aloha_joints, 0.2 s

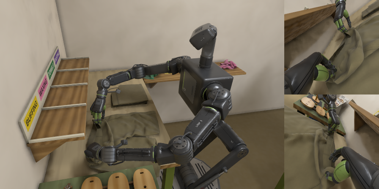R joints 71 29 -69 67 92 -58 -35, 606 -96 69, 3 5 -100, 44 90 6, 38, tips 15 20 124, 24 73 125, 6 73 125, -10 40 66, -22 39 59. L joints 70 37 -82 58 125 -39 -61, 647 166 36, 18 -25 -95, -54 78 -31, 0, tips 14 -42 124, 24 -47 125, 6 -48 125, -10 -43 56, -22 -42 51. Torso joints 381. Base. Camera 563 908 844, -18 -84 -52, -98 21 1
[1.229, 0.639, -1.429, 1.018, 2.182, -0.672, -1.059, 0.00, 0.014, -0.042, 0.124, 0.024, -0.047, 0.125, 0.006, -0.048, 0.125, -0.010, -0.043, 0.056, -0.022, -0.042, 0.051, 1.233, 0.504, -1.211, 1.169, 1.601, -1.020, -0.615, 0.39, 0.015, 0.020, 0.124, 0.024, 0.073, 0.125, 0.006, 0.073, 0.125, -0.010, 0.040, 0.066, -0.022, 0.039, 0.059, 0.381, 0.000, 0.000, 0.000]

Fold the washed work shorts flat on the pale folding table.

[1.229, 0.639, -1.429, 1.019, 2.182, -0.671, -1.058, 0.00, 0.021, -0.081, 0.101, 0.016, -0.028, 0.115, 0.004, -0.030, 0.113, -0.010, -0.043, 0.056, -0.021, -0.041, 0.051, 1.226, 0.499, -1.209, 1.156, 1.602, -1.016, -0.627, 0.39, 0.015, 0.020, 0.124, 0.024, 0.073, 0.125, 0.006, 0.073, 0.125, -0.010, 0.040, 0.066, -0.021, 0.039, 0.059, 0.381, 0.000, 0.000, 0.000]
